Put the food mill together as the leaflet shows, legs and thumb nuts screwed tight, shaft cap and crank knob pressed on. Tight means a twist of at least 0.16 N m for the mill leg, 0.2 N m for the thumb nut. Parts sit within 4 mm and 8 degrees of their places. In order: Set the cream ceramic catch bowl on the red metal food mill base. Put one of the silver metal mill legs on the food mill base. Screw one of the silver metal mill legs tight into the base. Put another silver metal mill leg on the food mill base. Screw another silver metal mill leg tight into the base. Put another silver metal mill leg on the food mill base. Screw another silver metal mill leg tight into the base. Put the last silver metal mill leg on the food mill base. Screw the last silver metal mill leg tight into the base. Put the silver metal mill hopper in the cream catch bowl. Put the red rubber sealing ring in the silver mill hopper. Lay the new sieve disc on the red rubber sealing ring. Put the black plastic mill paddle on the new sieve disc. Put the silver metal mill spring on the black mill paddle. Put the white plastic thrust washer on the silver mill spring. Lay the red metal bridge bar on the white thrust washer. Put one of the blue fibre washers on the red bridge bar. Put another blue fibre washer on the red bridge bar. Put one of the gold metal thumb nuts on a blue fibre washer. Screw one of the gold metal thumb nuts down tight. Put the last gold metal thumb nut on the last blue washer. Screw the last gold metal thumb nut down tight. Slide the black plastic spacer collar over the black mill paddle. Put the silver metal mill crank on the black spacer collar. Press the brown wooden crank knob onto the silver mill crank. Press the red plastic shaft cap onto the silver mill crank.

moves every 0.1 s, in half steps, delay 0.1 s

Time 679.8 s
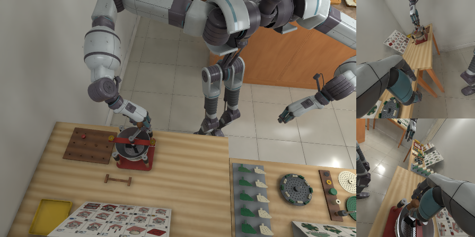C560 R463721365501600496593498464026t522533653i534581655m509578655e435634480 L644723378498600500592501540023t521472653i522412654m509446593e756678458

Rt500497500i500503500m500503500
Rt500494500i500506500m500508500
Rt500495500i500504500
Rt500499500
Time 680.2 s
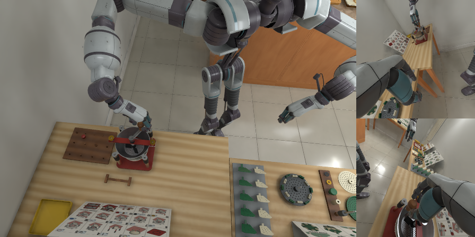C560 R464721365501600496593498465036t522528653i534586655m509585655e435634480 L644723378498600500592501540023t521472653i522412654m509446593e756678458

hold
hold
R500496500
R499472497
R500442494500502500500t500503500i499497500m500497500
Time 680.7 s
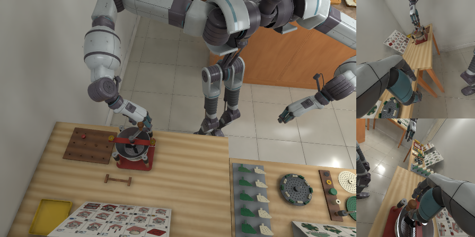C560 R463719365501600496593498464036t522529653i534586655m509587655e435633480 L644723378498600500592501540023t521472653i522412654m509446593e756678458

R501422475500512500500t500504499i499497499m500497499
R500416455500524500500t500510498i499495499m500495498
R497420435500532500500t500502500i500498500m500498500
R495426423500538500500t500505499i500497499m500497499
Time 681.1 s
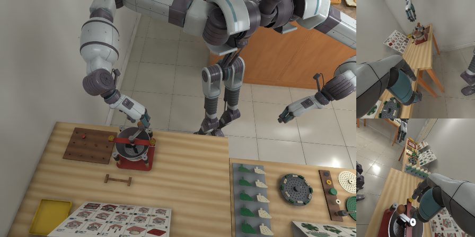C560 R463703357500600496588498452025t522536652i533582654m509582654e435628478 L644723378498600500592501540023t521472653i522412654m509446593e756678458

R491432417501540498500t501509498i500495499m500495499
R485432417501542498500t500497500i500501500m500501500
R475432420500542500500t499494501
R464434426499542502500
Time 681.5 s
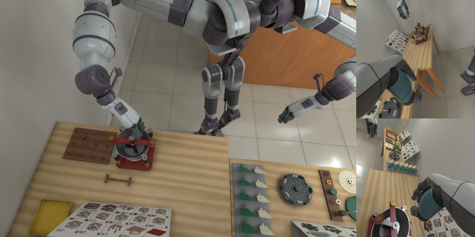C560 R461689341500600497571498429024t522536652i533581654m509582654e434619470 L644723378498600500592501540023t521472653i522412654m509446593e756678458

R441444441497542501500
R420460456498542499500
R404486482498542499500
R399512506499542502500
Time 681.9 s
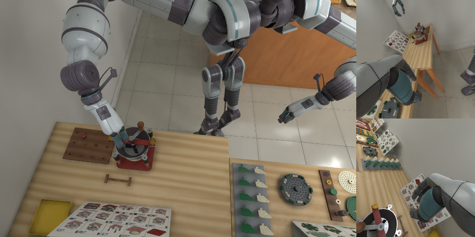C560 R447681332500600498548498412029t521533653i533582654m509583654e435612466 L644723378498600500592501540023t521472653i522412654m509446593e756678458

R401534528499542502500
R406546538499542502500
R412554543499542502500
R418560545499542502500
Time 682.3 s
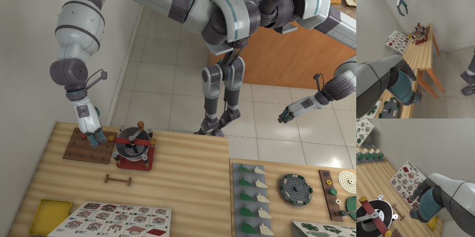C560 R428689338499600498521499402029t521533653i533582654m509583654e438607472 L644723378498600500592501540023t521472653i522412654m509446593e756678458

R424566548500542500500e518464515
R425570548500542500500e518458505
R430574548499542502500
R432576549499542502500
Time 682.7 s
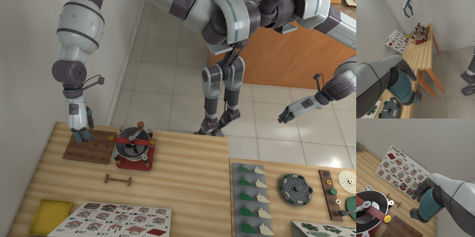C560 R414702347500600499492498400029t521533653i533582654m509583654e441600474 L644723378498600500592501540023t521472653i522412654m509446593e756678458

R434576549501542503500
R434576547502540501500
R442574544502538501500
R448570540499534502500
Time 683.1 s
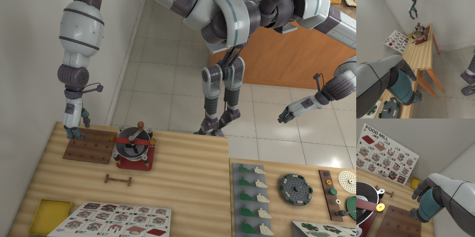C560 R401717356500600499466499406029t521533653i533582654m509583654e443590463 L644723378498600500592501540023t521472653i522412654m509446593e756678458

R453564538499532502500
R457560533501530503500
R457558533502530501500
R455566534502532501500
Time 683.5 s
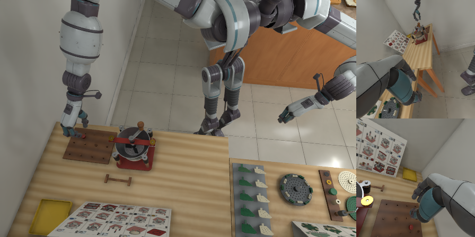C560 R393729362500600499447499415029t521533653i533582654m509583654e446583439 L644723378499600500592501540023t521472653i522412654m509446593e756678458

R448576540499536502500
R446586545501540503500
R444586545501542503500
R451580539502538501500
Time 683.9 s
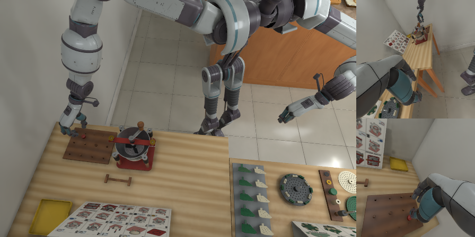C560 R383745370500600499426500432029t521533653i533582654m509583654e445590417 L644723378499600500592501540023t521472653i522412654m509446593e756678458

R459568533501532503500
R470550527501524503500
R479532520501516503500
R489516511
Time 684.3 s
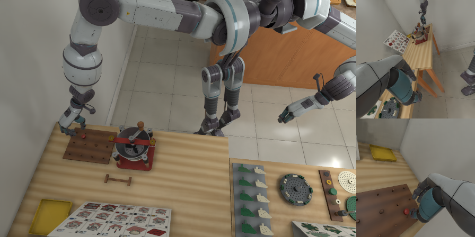C560 R377756375500600499416500446029t521533653i533582654m509583654e444599407 L644723378498600500592501540023t521472653i522412654m509446593e756678458

R496506505
hold
R499502502
hold
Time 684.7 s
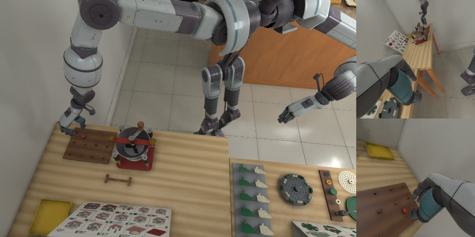C560 R376756376500600499415499447029t521533653i533582654m509583654e444600406 L644723378498600500592501540023t521472653i522412654m509446593e756678458

R500504500
R505524498500502500500
R510548495503502499500
R510564495
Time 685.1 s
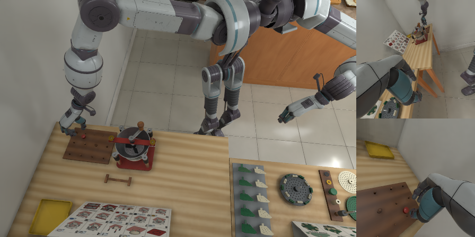C560 R377761375500600500415500448029t521533653i533582654m509583654e443603404 L644723378498600500592501540023t521472653i522412654m509446593e756678458

R504562495
R501548498
R500532500
hold
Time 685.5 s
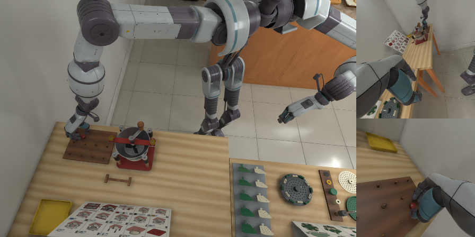C560 R378771375500600501415501448029t521533653i533582654m509583654e441612400 L643723378498600500592501540023t521472653i522412654m509446593e756678458

R499504502
hold
hold
hold
R501502498
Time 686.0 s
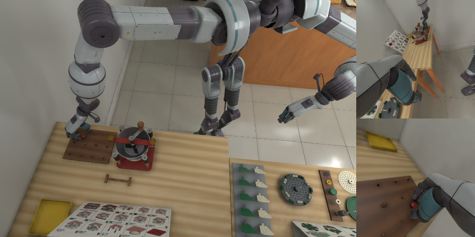C560 R378772375500600500415500448029t521533653i533582654m509583654e441613400 L644723378498600500592501540023t521472653i522412654m509446593e756678458

R503506497498498499500
R503510497
R501512498
R500510500
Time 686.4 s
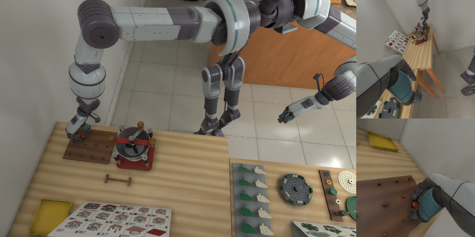C560 R378773374501600500415500447029t521533653i533582654m509583654e441614400 L644723378498600500592501540023t521472653i522412654m509446593e756678458

R500506500
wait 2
Rt500501500m500499500
Rt500504500i500496500m500496500
R500502500
Rm500496500
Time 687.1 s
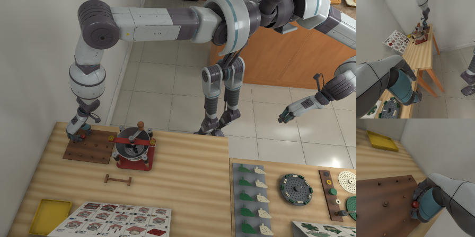C560 R378773375501600500415501447026t521534653i533580654m509581654e441614400 L644723378498600500592501540023t521472653i522412654m509446593e756678458

Rt500504500i500496500m500495500
Ri500496500
Rt500504500i500496500m500495500
Rt500504500i500496500m500495500
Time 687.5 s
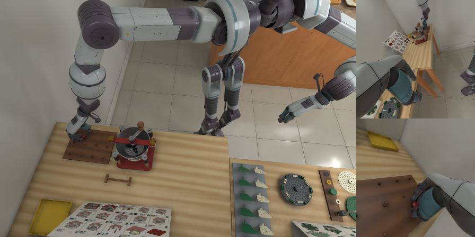C560 R378773375501600500415501447018t521537653i533576654m509575654e441614400 L644723378498600500592501540023t521472653i522412654m509446593e756678458

R499500497t500505500i500496500m500495500
Rt499500500i500496500m500501500
R498502499t500500499i500498500
Rt500507498i500499499m500496498
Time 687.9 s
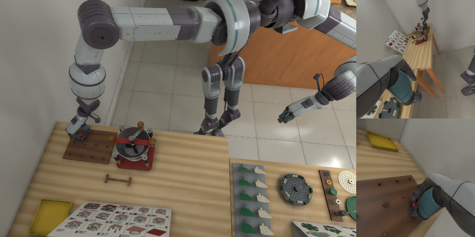C560 R378773374501600500415500447015t521537654i534572655m509573655e441614400 L644723378498600500592501540023t521472653i522412654m509446593e756678458

Rt501513497i499497499m500493498
Rt501513497i499496498
hold
Rt501510498
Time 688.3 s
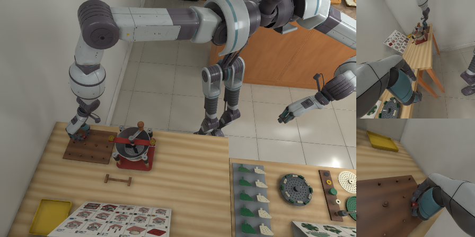C560 R378773374501600500415500447012t522539653i533572654m510572655e441614400 L644723378498600500592501540023t521472653i522412654m509446593e756678458

hold
Rt501511498
Rt501512497i499495499m499494497
Rm499493497
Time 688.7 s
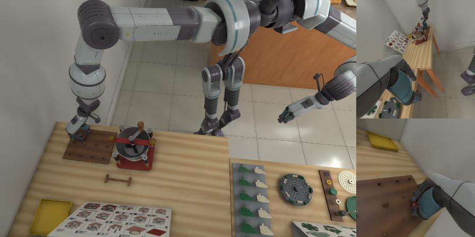C560 R378773374500600500415500447012t522539653i533572654m510573655e441614400 L644723378498600500592501540023t521472653i522412654m509446593e756678458

Rt501513496i499494498
hold
Rt501514496m499492497
Rt501510498i499496499m500494498
R500494500
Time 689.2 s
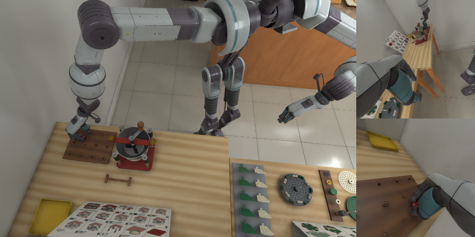C560 R378773374501600500415500447012t522540653i533572654m509572655e441614400 L644723378498600500592501540023t521472653i522412654m509446593e756678458

R503482499
R505460498t500511497i499495498
R508436497500498500500m499494497
R523416490500490500500
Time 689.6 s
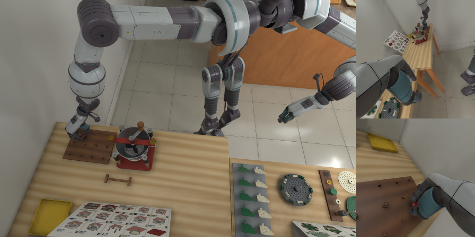C560 R379768374500600500415500447012t522539654i533572654m509572655e442608401 L643723378498600500592501540023t521472653i522412654m509446593e756678458

R550410481500478500500
R570412474500470500500t501513496i499495498m500493497e528408539
R577414472500468500500t501515495i499494498e528414545
R581416474501466498500
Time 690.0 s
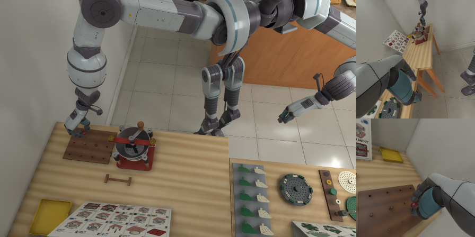C560 R389751370499600500424499435012t522539653i533572654m509572654e448590407 L644723378498600500592501540023t521472653i522412654m509446593e756678458

R585418475501466498500t500514496m499493497
R586420478501466498500
R590424477501466496500
R594430479501466496500
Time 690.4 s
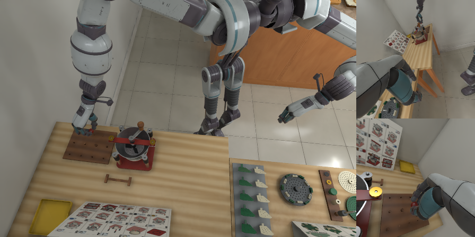C560 R405734366498600500441499419012t522540653i533572654m509572654e456574415 L644723378498600500592501540023t521472653i522412654m509446593e756678458

R599438476499466497500e527446564
R604446476499466497500e525454557
R606454470501466498500e524462548
R607462468501468498500e523468535
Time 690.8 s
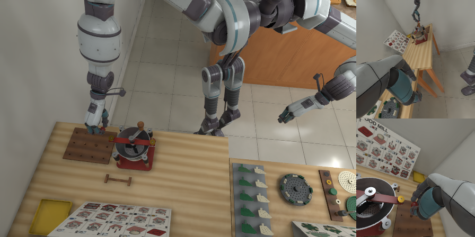C560 R425722361499600500461499408012t522540653i533572654m509572654e463563423 L644723378498600500592501540023t521472653i522412654m509446593e756678458

R611472464501468496500e518476524
R602478464501470496500
R588488468501474498500
R566494474499480497500
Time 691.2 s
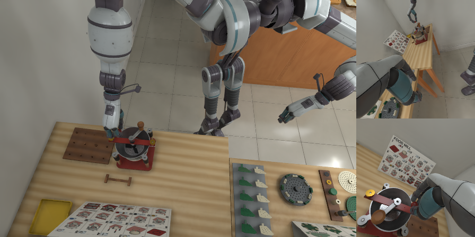C560 R445716355499600501482500402012t522540653i533572654m509572654e468558423 L644723378498600500592501540023t521472653i522412654m509446593e756678458

R544496481499486497500
R523498490499492497500
Rt499509498i500496499m500495498
hold
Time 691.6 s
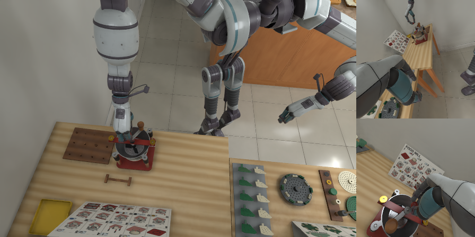C560 R453715351499600500490500400012t522540653i533572654m509572654e468558423 L644723378498600500592501540023t521472653i522412654m509446593e756678458

hold
Rt500510497
R500502500
R499520502503500499500
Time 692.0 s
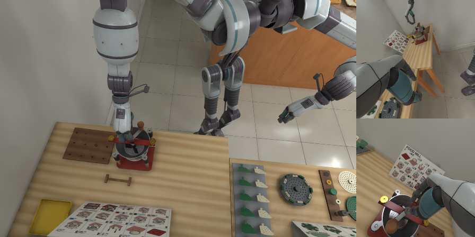C560 R454715351500600500490500400012t521539653i534572654m509572655e467558424 L644723378498600500592501540023t521472653i522412654m509446593e756678458

R499538504t500511497i499496499m500494497
R499542502503500499500
R499532502t500512497
R500514500502500501500
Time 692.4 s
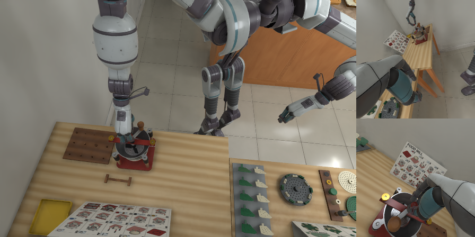C560 R453722352500600501490501400012t521539653i534572654m509572654e465562417 L644723378498600500592501540023t521472653i522412654m509446593e756678458

R501504503m499493497
Ri499495498
Rt500513496
hold
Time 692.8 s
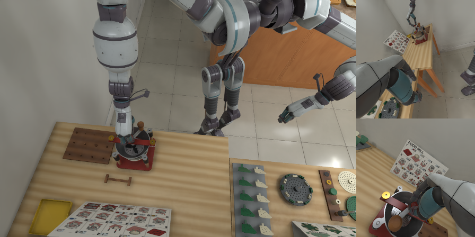C560 R454723352500600502490502400012t521539653i534572654m509572654e466562416 L644723378498600500592501540023t521472653i522412654m509446593e756678458

R500504500
R500506500
R500510500
R499510497
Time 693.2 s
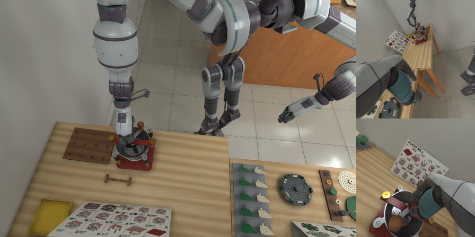C560 R453724352500600502490502400012t521539653i534572654m509572654e465563415 L644723378498600500592501540023t521472653i522412654m509446593e756678458

R500510500
R500510500
R500512500
R498512499
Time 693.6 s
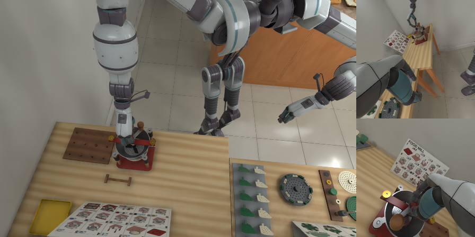C560 R454725352500600502490502400012t521539653i534572654m509572654e465564413 L644723378498600500592501540023t521472653i522412654m509446593e756678458

R500500500t501514496
R500498500m499493497
hold
hold
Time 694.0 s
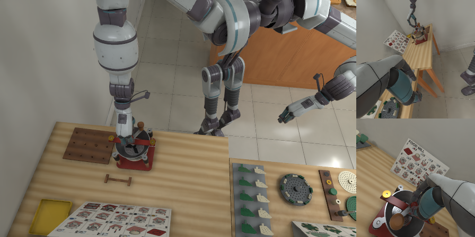C560 R454725352500600502490502400012t521539653i534572654m509572654e465564413 L644723378498600500592501540023t521472653i522412654m509446593e756678458

hold
hold
R500502500t501510498i499497499m500494498
R500506500
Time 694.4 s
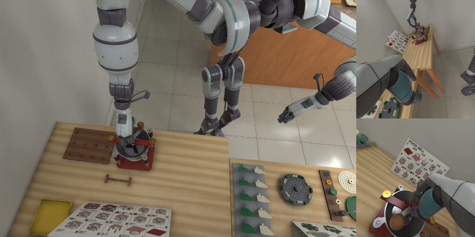C560 R454725352500600502490502400012t521539653i534572654m508572654e465564413 L644723378498600500592501540023t521472653i522412654m509446593e756678458

R500508500
R500512500t500512497i499496499
R500516500t501513496i499495498m500493497
R500518500t501514496i499494498
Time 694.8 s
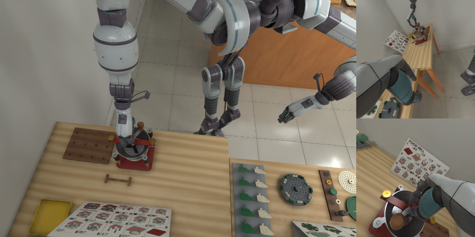C560 R454726352500600502490502400012t521539653i533572654m509572654e465565412 L644723378498600500592501540023t521472653i522412654m509446593e756678458

R498502499
Rt501515496i499495499
hold
hold
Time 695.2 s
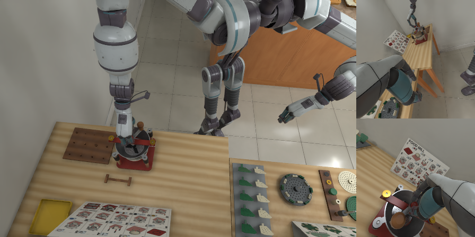C560 R453726352500600502490502400012t522539653i534572654m509572654e465564412 L644723378498600500592501540023t521472653i522412654m509446593e756678458

hold
hold
hold
R499498497
R498494495
